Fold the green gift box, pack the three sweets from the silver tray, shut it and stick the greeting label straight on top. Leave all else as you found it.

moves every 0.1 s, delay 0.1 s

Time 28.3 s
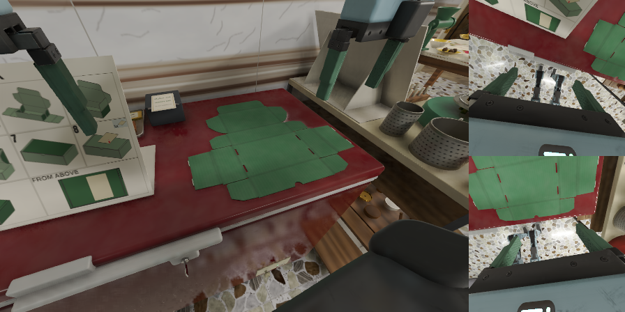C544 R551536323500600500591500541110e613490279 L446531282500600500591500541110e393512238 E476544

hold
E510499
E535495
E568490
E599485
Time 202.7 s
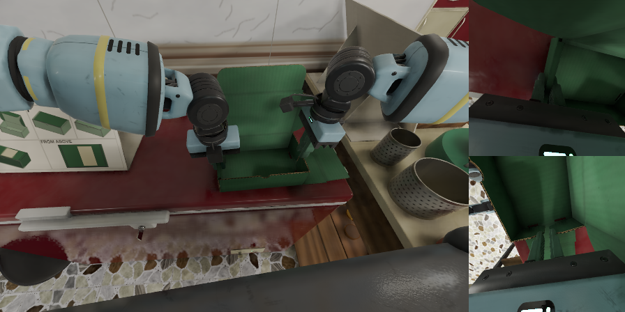C552 R546594322493600500491499600012e619535286 L491600315503600507600496509010e423518283 E492552

L501502501500500504500
L501502501500500504500
L501503501500501504500
L501504501
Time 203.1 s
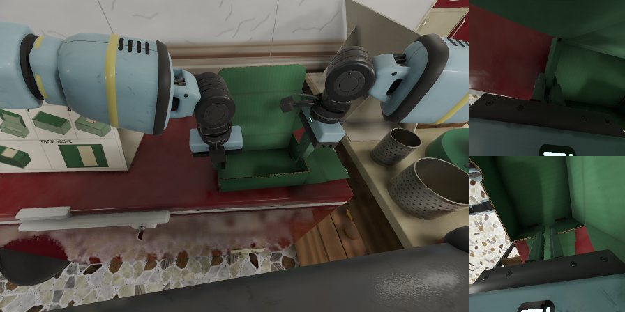C552 R546594322493600500491499600012e619535286 L491601315498600506600501509010e426518283 E492552

hold
L501504500
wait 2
L501505500500500501500
L501507501
L501508501
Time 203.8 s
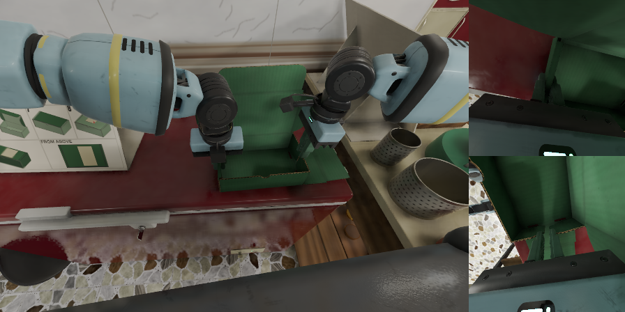C552 R546594322493600500491499600012e619535286 L490601315497600506600502509009e426518283 E492552

L501509501
L501510501
L501512501
L501513501
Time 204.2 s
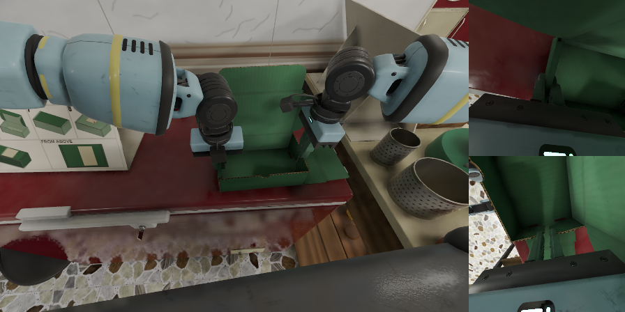C552 R546594322493600501491499600012e619535287 L490601315497600507600502509009e426518284 E492552

L501513501
L501513501
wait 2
R501505500
R501502500
R501497501 L501512501
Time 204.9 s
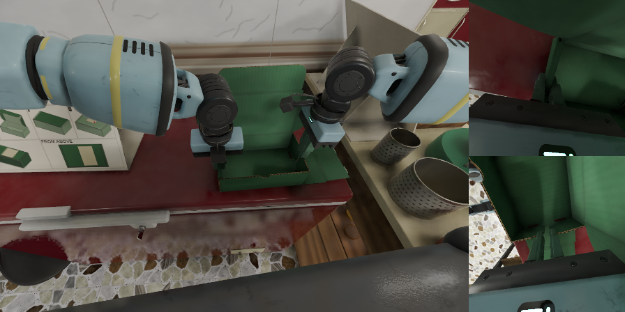C552 R546594322494600501491499600012e619535287 L490601315497600507600502509009e426518284 E492552

R501491501 L501511500
R501488502 L501508500
R502488502499501500497 L501506500e504499500
R503489502497507502500 L501504500
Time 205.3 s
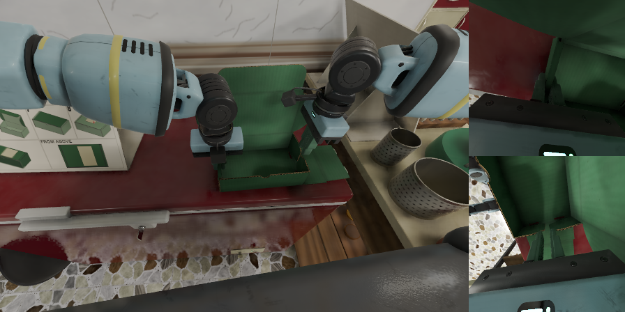C552 R547589322494600500491500600011e619533286 L491600315497600507600502509009e426517283 E492552

R504491501496513504500 L500501500
R505492501495516505500 L499500500500501500500
R505494501495517505496e507497494 L498498500500500499500
R505493501495517504500 L495497500500500498500
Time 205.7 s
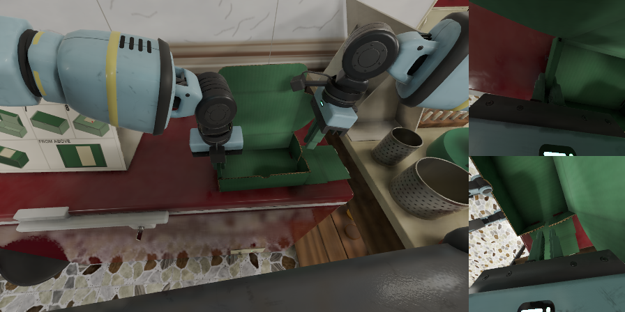C552 R548585322486599495514507599004e621533283 L490600315498600507600501509009e425516282 E492552

R505493501495516504495 L492498500500500497500
R504494501495516505500 L486500500500500496500
R504494501495517505500 L481499501500500496500
R505498501495517505500 L478499500500500496500
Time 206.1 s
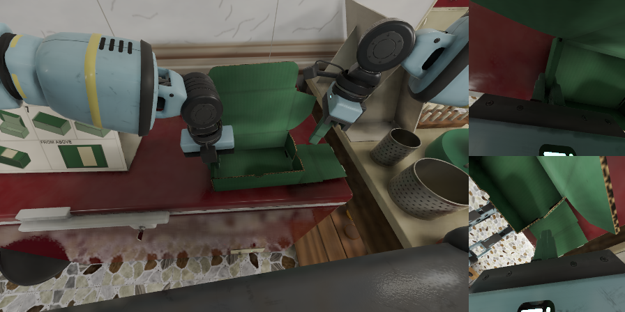C552 R550583322478597492537516592000e624534280 L484600315503600507600497509009e418517281 E492552

R505502502495516505500 L478498500500500497500
R505504502495516504500 L478499501500500497500
R505505502495516504500 L479499501501500497500
R504505502495516505500 L478500501501500497500
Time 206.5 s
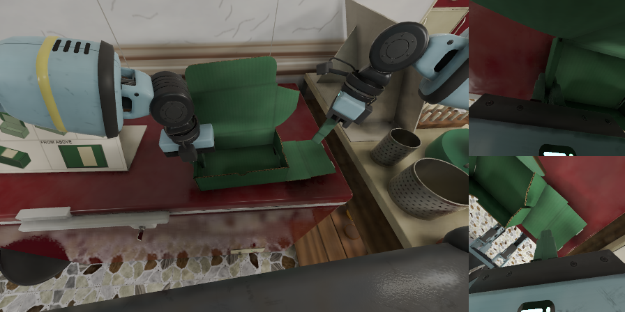C552 R553584323469595491557526578000e628536277 L475600315508599508599492509009e407518277 E492552

R504504502495517505500 L478500501500500497500e480500490
R506505501495517505500 L480501501
R506505501495516505500 L483501501
R506505502495516504500 L487501500
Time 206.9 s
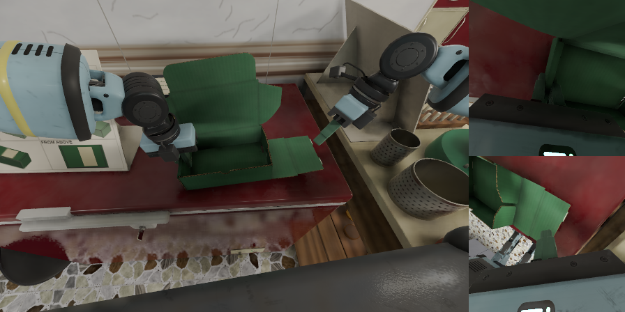C552 R555586324460591493572536559000e631538273 L466600316510599508599489509009e399519273 E492552

R505505503495517504500 L490501500
R505506502495516505500 L493501500
R504507502495516505500e507501491 L495501500
R503511501495516504500 L497500501
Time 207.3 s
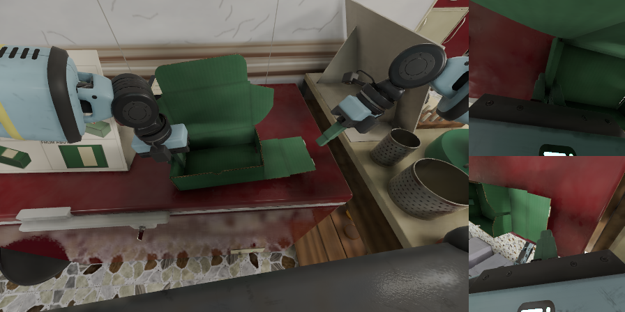C552 R557588325453588497581545537000e634539269 L462600316510599507599489509009e396519272 E492552

R501515500495515504500
R499517500496513504500 L500499501501500499500
R499518501497512504500
R499514500498509503500
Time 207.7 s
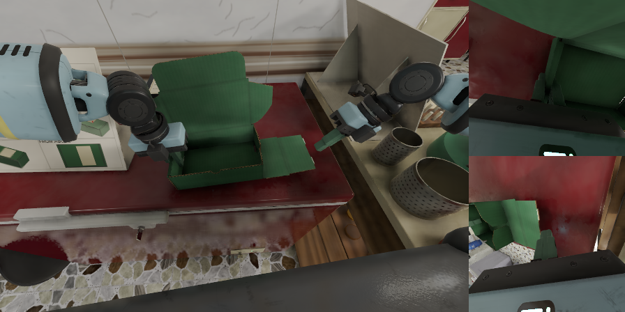C552 R557595325447585502584552516000e636541266 L462599316511599508599489509009e396519271 E492552

R499509499498506502500
R499504499499503501500
R500502500500501500500
hold
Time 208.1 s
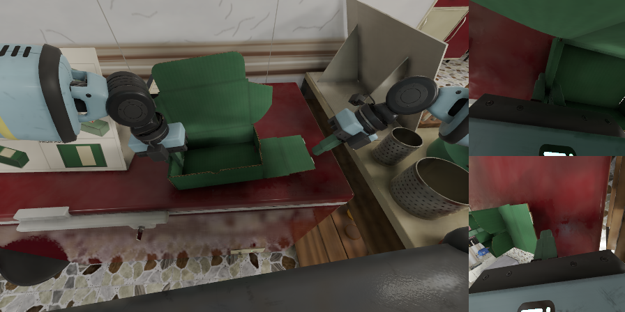C552 R557597325446584504584553510000e637542265 L462599316511599508599489509009e396519271 E492552

hold
hold
hold
R500499499 L500499499
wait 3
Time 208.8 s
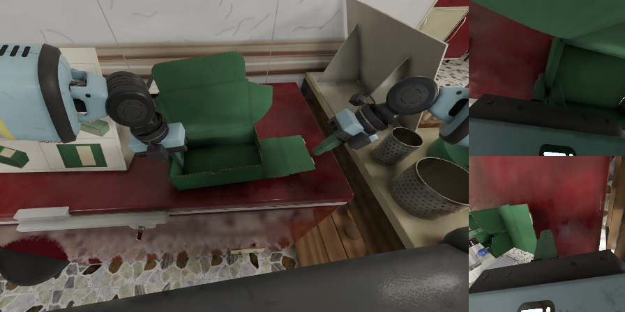C552 R557597325446584504584553510000e637542265 L462599315510599508599489509009e396519271 E492552

R497502500
R494505499
R490507499501500500500
R488506500
R489501500500500501500
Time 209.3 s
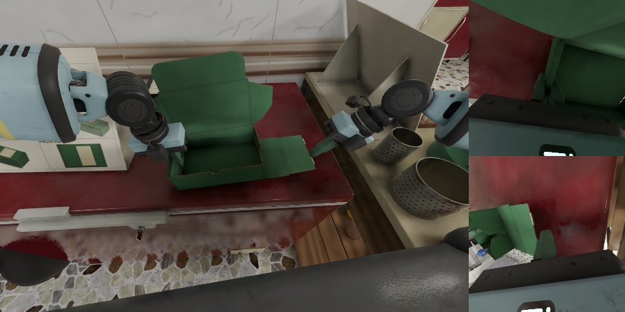C552 R554599324446584504584553511000e635542267 L462599315510599508599489509009e396519271 E492552

R491497500500500502500
R492495500500500503500 L501500499500500501500e505495502
R492493500500500503514 L502499500500500502500
R493491499500500503510 L504499500500500503500
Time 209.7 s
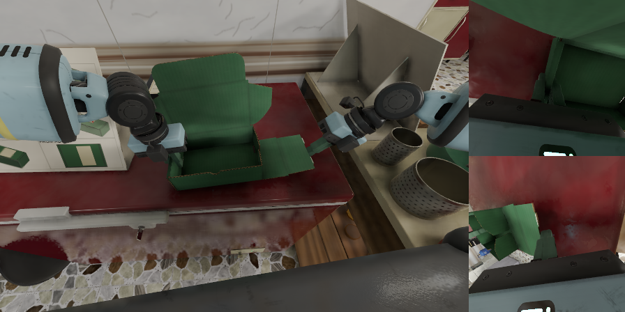C552 R550598325444583505583556510000e635542268 L462600315508599508599491509009e397518272 E492552

R494491498500499502522 L504500500500500504500
R495489499 L503499500500500506500
R495488499499500500534 L503499500499500506500
R494488499499500502500 L502501501499500505500
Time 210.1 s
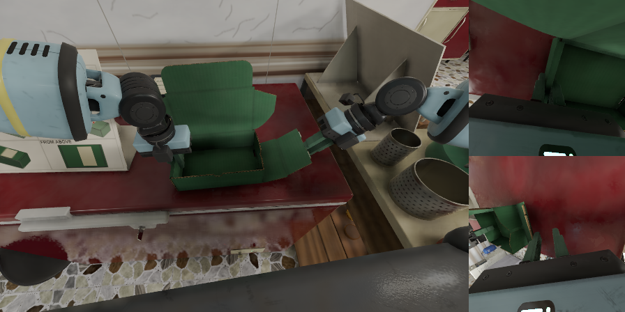C552 R548594324442581504581557511031e634542268 L463600315500600507600499509009e402516274 E492552

R494489498499499503519 L501503501
R492490498 L500505500
R489490498499500501500 L499504500
R488489498499500500500 L499504499
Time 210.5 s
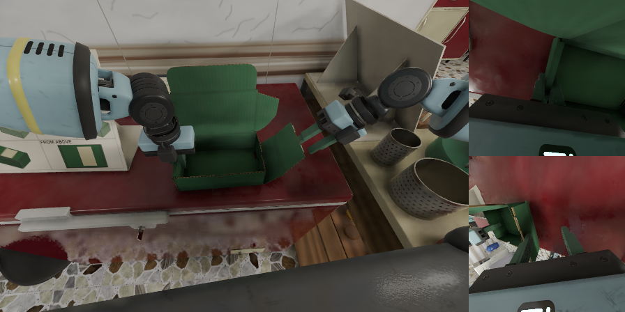C552 R545589324440580503580559510057e633541270 L463601316498600507600501509009e403517275 E492552

R488489499500500499500 L499505499
R486490499500500499500
R485492499500500499500
R485493499500500498500e492492510
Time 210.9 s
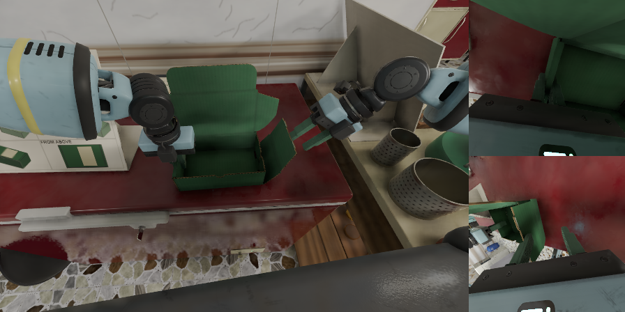C552 R539585323441581502581559510057e631539274 L463601316498600507600501509009e403517275 E492552

R485494499500500498500e492491510
R485494499500500498500
R484495499500500498500
R483496500501500498500
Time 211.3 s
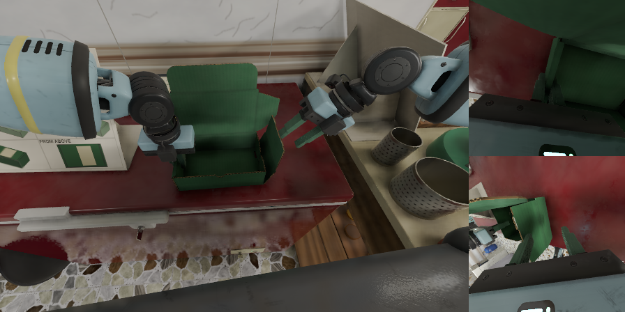C552 R532582322444583503582556510057e626535278 L463600316498600507600502509009e403516275 E492552

R484498500500500498500
R484499499500500498500
R484500499500500497500
R483502498500500497500
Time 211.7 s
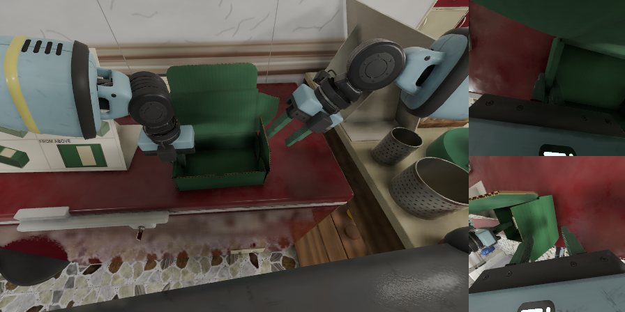C552 R525581322447585503584553510057e621533283 L463600316498600507600502509009e403516275 E492552

R484504499500500497500
R485506499500500498500
R485508499501500498500
R487510499501500498500
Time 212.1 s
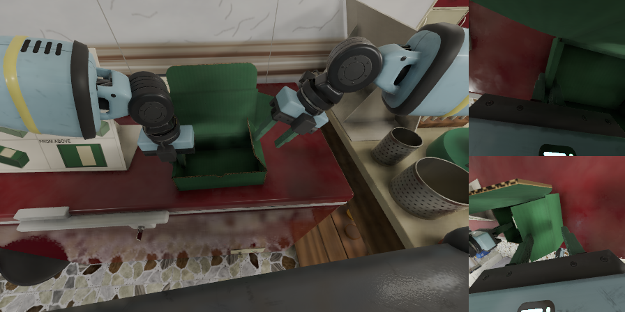C552 R519583321450587503586549510056e615533288 L463600316498600507600501509009e403516275 E492552

R490511499500500497500e489497508
R493509500
R495507500500500498500
hold
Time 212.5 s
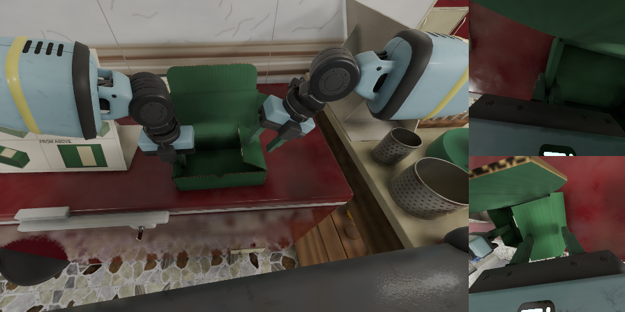C552 R515587321453588504588546510057e612532291 L463601316498600507600502509009e403516275 E492552

hold
hold
R499506500500500494500
R498512500501500489500
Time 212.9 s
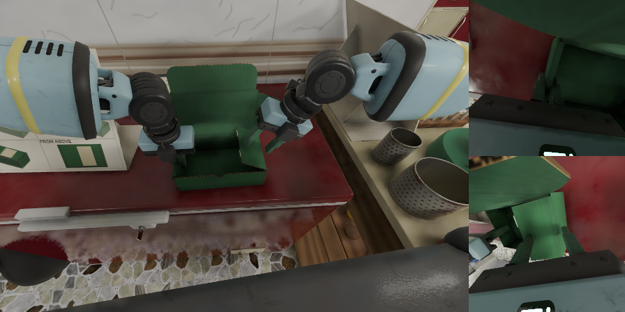C552 R515588321455589504589545510057e610532292 L463601316498600507600502509009e403516275 E492552

R497514500501500487500
R498513500501501487495
R499512500501501486500
R500513500501500485488
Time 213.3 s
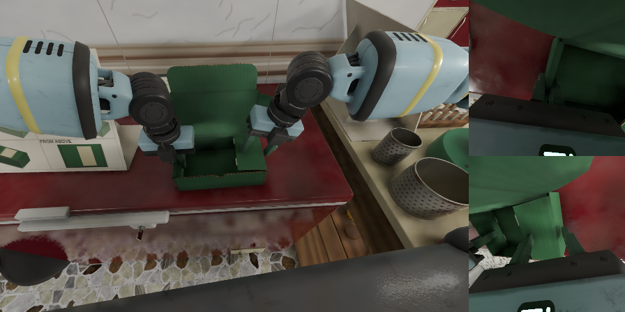C552 R514593321472596506596527509052e600529297 L463601316498600507600502509009e403516275 E492552

R501513500501500485500e475490509
R503514499501500486489
R504513500501501489500
R503514500501500492490
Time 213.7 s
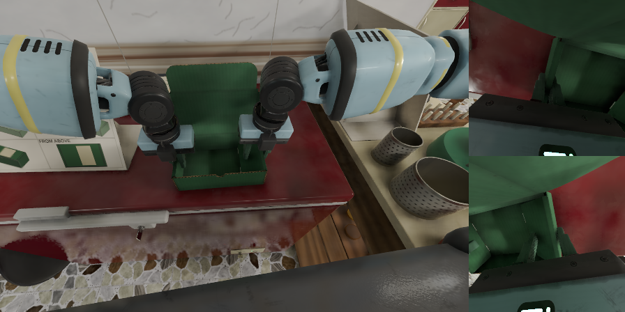C552 R515597320494599508599506509035e591525300 L463600316498600507600502509009e403516275 E492552

R504510501
R502506501499500500494
R502504501499500502500
R502503501500500504490
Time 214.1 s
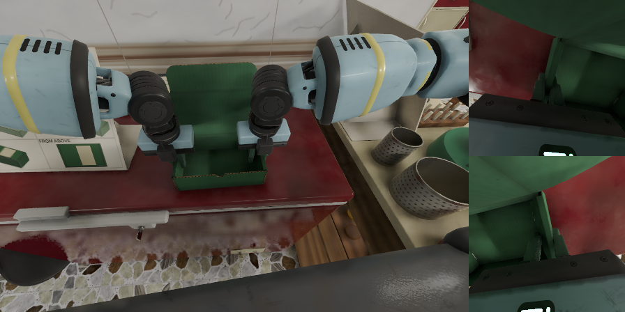C552 R516600321499600508600500509023e590526300 L463600316498600507600502509009e403516275 E492552

R503503501500500504490
R503503501500499503490
R503503501500499502490
R503503501499500502491
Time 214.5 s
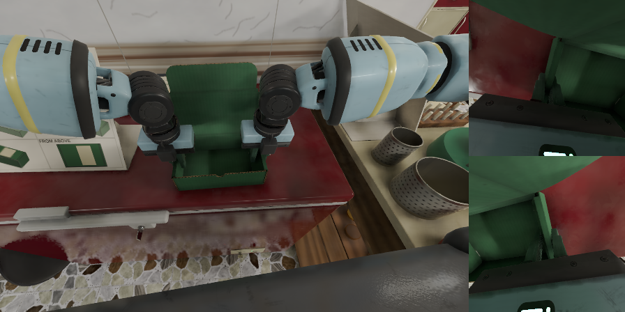C552 R517599321493599508599507509018e594527299 L463600316498600507600502509009e403516275 E492552

R503504501500500501491
R503504501500500500491
hold
hold
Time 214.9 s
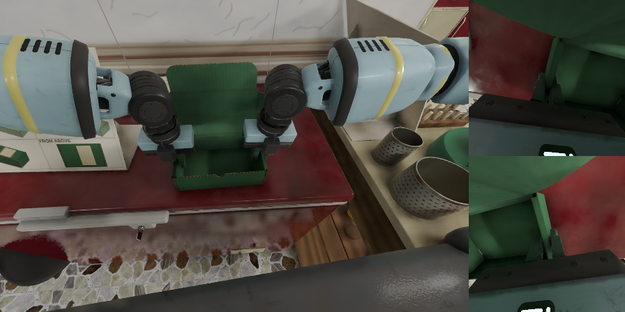C552 R517599321490599508599509509016e596527299 L463600316498600507600501509009e403516275 E492552

hold
R501503500500500497515
R499503500500500496504
R498505500500500495500
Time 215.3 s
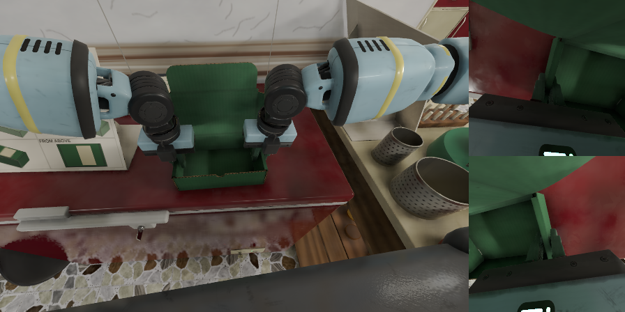C552 R517600320492599508599507509022e594527299 L463600316498600507600502509009e403516275 E492552

R499506501501500495500
R500506500501500495500
R500507500500500496500
hold
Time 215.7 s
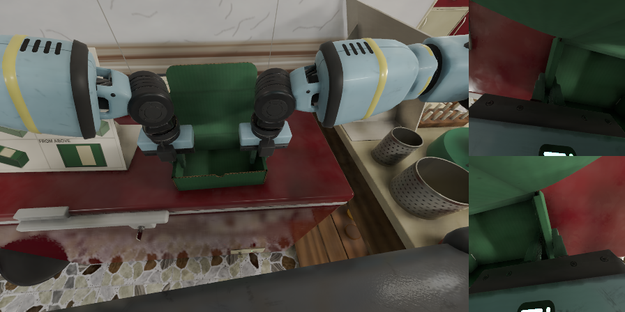C552 R517601321499600509600500509021e590527301 L463600316498600507600502509009e403516275 E492552

R501505500500500499490
R501504501500500500490
R502504501500500501490
R502504501500500501491
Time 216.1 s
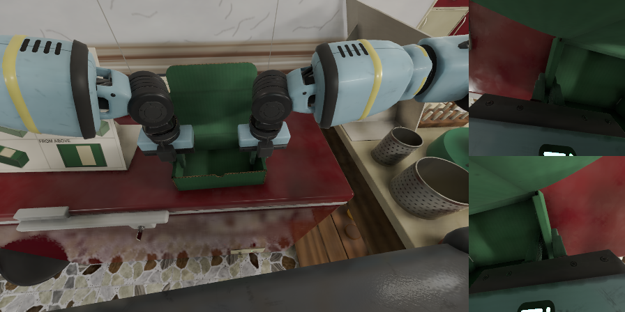C552 R517602321499600509600501509017e590527300 L463600316498600507600502509009e403516275 E492552

R502503501499499502492
R502503501499499502492
R502502501500500502493
R501502501500500502494
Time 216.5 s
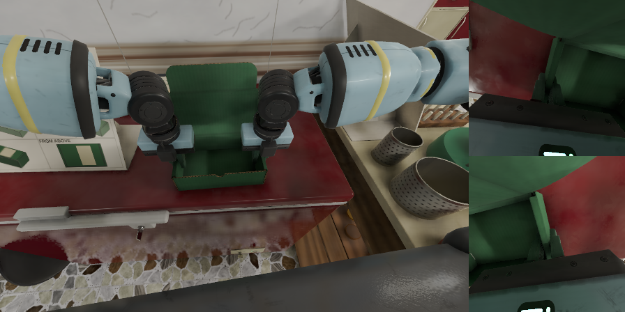C552 R518602321495600508599504509011e593528300 L463600316498600507600502509009e403516275 E492552

R500502501500500503495
R500502501500500503495
R500502501500500503495
hold
hold
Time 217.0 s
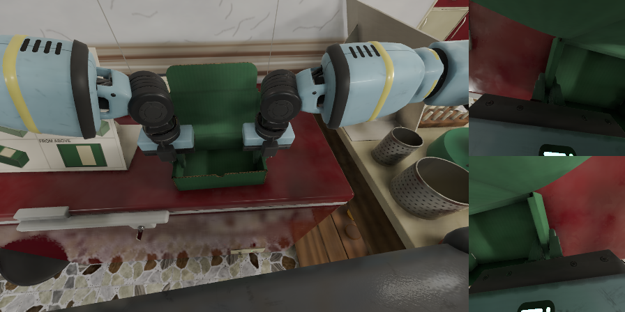C552 R518602321494600508599505509010e594528299 L463600316498600507600502509009e403516275 E492552

R500502501500500501500e499497500
R501502501500500499500e495496501
R501502501500500498500
R501502501500500497500
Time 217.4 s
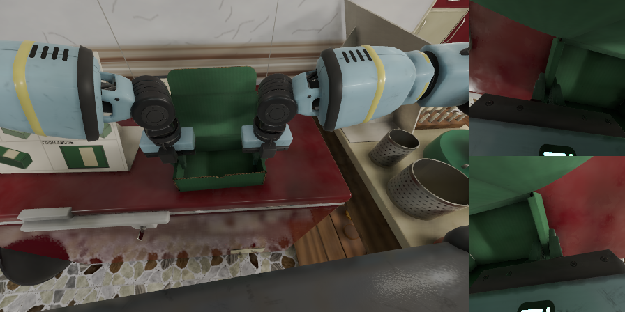C552 R518604321497600508600503509009e592529300 L463602316498600507600502509009e404517276 E492552

R501503501500500496500
R501503501500500496500
R501504501
R501505501
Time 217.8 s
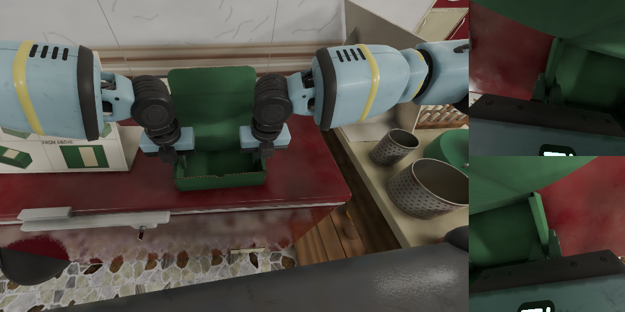C552 R518604322500600509600499509009e590528301 L463602316498600507600502509009e404517276 E492552

R501506501
R501508501
R501509501
R501510501
R501511501
R501512501
R501513500
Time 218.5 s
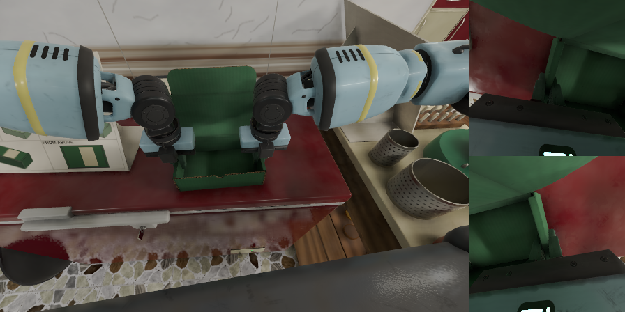C552 R518604322500600509600499509009e590529301 L463602316498600507600502509009e404517276 E492552

R501514500
hold
hold
R501510500 L500504500
R500506501 L500502500
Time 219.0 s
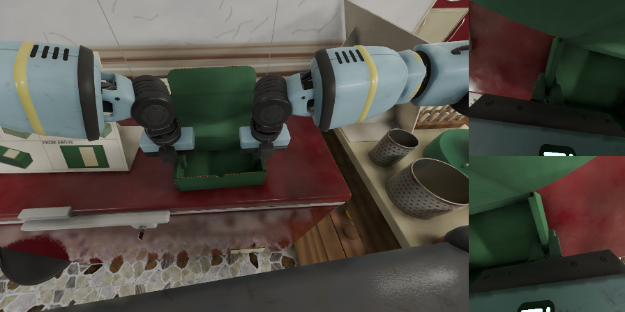C552 R518604322500600509600499509009e590529301 L463602316498600507600502509009e404517276 E492552

R500502501499500500500 L500500500
R501498501 L501498500
R504497501 L504497500
R508496501 L508497500
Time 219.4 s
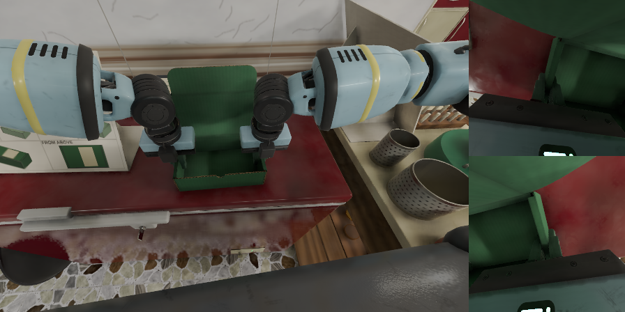C552 R519603321500600508600499509009e591528300 L464601316498600506600502509009e404517275 E492552

R514497501 L515498500
R520498502 L521500501
R523499503 L524500502
R523500503e519497491 L524500502
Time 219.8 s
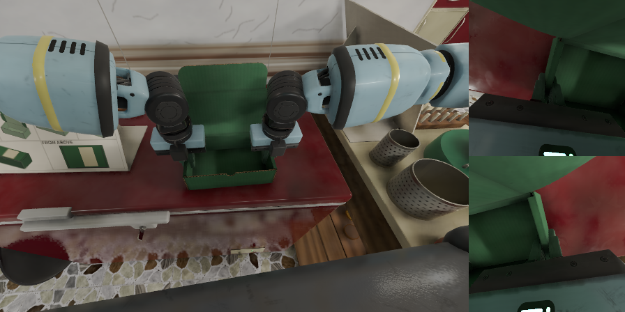C552 R527603322500600508600499510009e598529298 L472601317498600506600502510009e410517278 E492552

R521500502 L522501502e521499507
R518500501 L519501502
R513501501 L515502501
R509502501 L510503501
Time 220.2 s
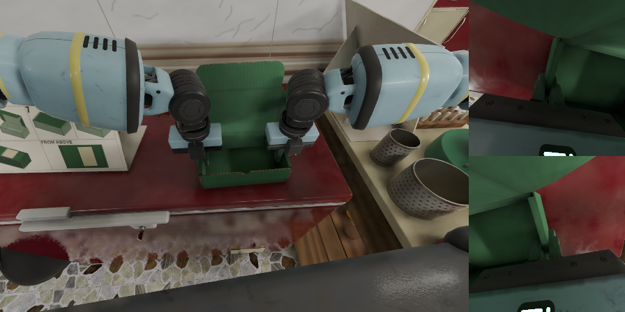C552 R535603323500600508600499509009e605528294 L480601317498600506600502509009e418517281 E492552

R504502501 L505503501
hold
L500501500
R499500500500501500521 L500501500500501501521
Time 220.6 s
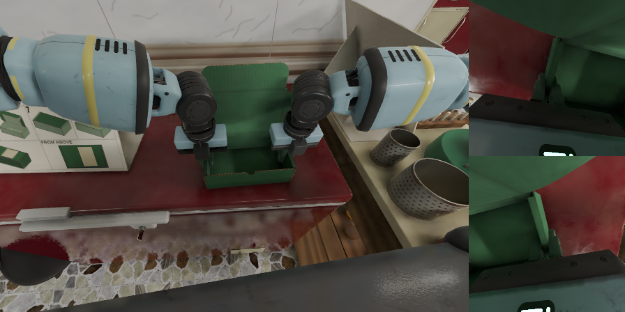C552 R536603323500600508600499509009e606528294 L482601317498600506600502509009e419518281 E492552

hold
hold
L499500500500500500500
R500500500500500500504 L499500500500500500504
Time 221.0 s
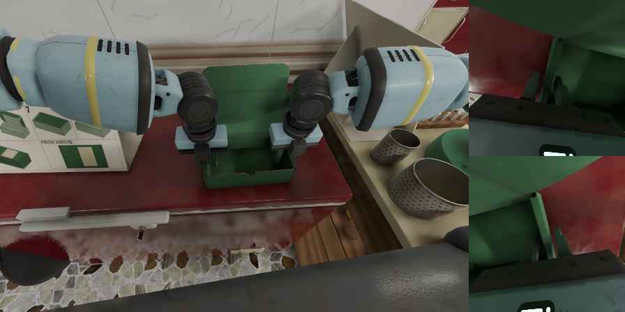C552 R536603323500600508600499509030e606528294 L482601317497600506600502509030e419518282 E492552

R500498500 L499499500
R500495500 L499496500
R499487500 L500489500
R499478500 L500482500
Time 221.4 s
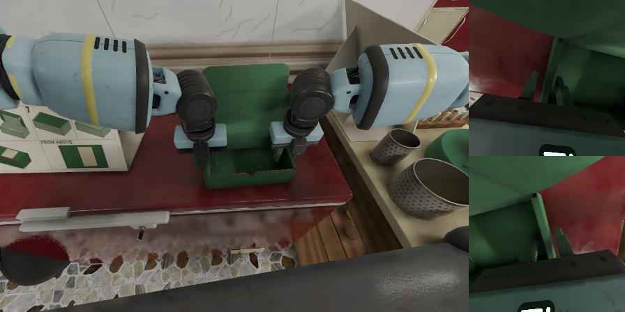C552 R536600323500600508600499509034e606527293 L481599317497600506600502509034e419517281 E492552

R500470499 L500474499
R501467497e503483494 L501469497e498482493
R502469492e504482493 L502468493e498480492
R502471488 L502471489e497482492
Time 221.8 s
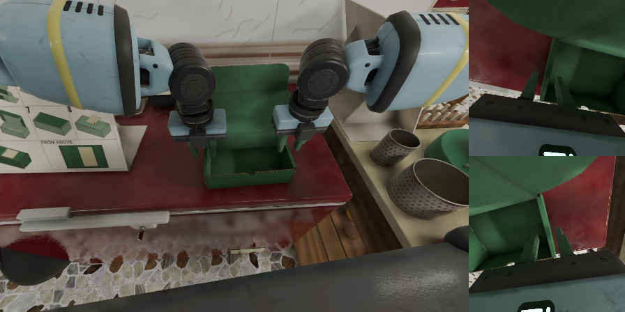C552 R536587322500600509600499509034e608521291 L482587316497600507600502509034e417510278 E492552

R501479490 L501480489
R500487494 L500487493
R500494497 L499494497
hold
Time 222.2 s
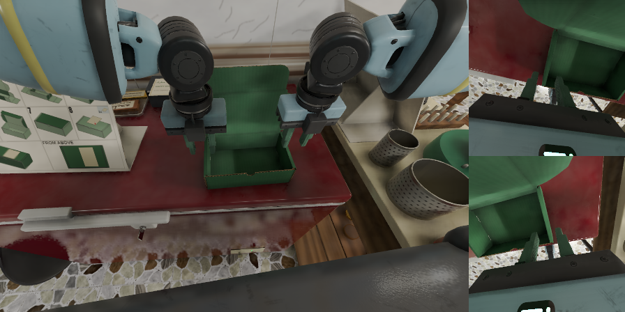C552 R536581318500600508600499509034e609518289 L482581313497600506600502509034e416507276 E492552

hold
hold
R500498500e500503501 L500498500
R499493499e501507503 L500493500e494508503
R499486500501500500500e502507503 L500486500501500500500e491511505
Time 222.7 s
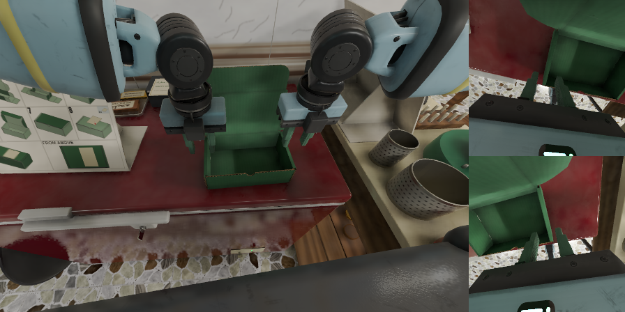C552 R536580319500600508600499509034e609521290 L482580313497600506600502509034e415509277 E492552

R500480500e501501502 L499481501e493505504
R500475500e500495500 L500475500e495498502
R500470500e499492500 L501470500e497495500
R500473500501500500500e498492499 L500473500501500500500e498494499
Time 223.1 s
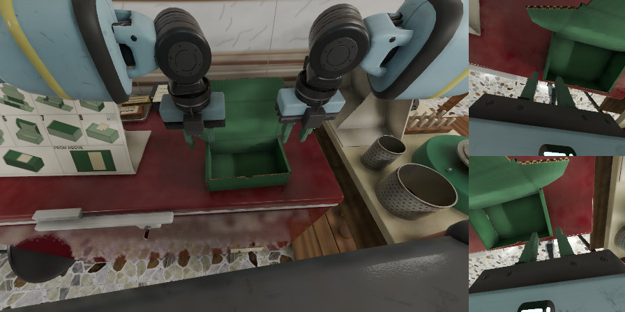C552 R536578322500600509600499509034e609529293 L481578316497600507600502509034e412518281 E492552

R500480500e498491499 L499480500e499493499
R500482500e498488498 L500482500e501490498
R500482500e498488497 L500482500e502490498
R500481500e498486496 L500481500e502489497
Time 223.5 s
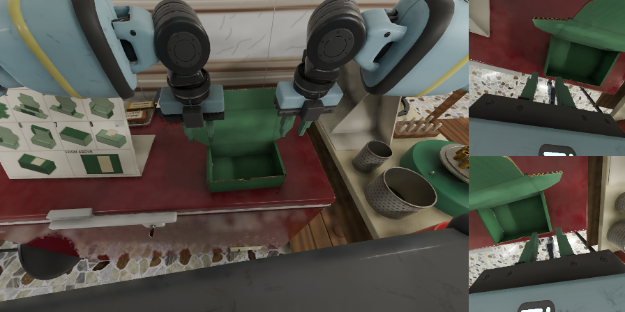C552 R535579325500599510600499509034e608533296 L481579320497600508600502509034e412524284 E492552

R500477500e498484495 L501477500501500500500e502486495
R500478500e497485495 L500479499e503487494
R500480499501500500500e497485494 L500480499e504488493
R500480499e497485492 L500480500e505489492
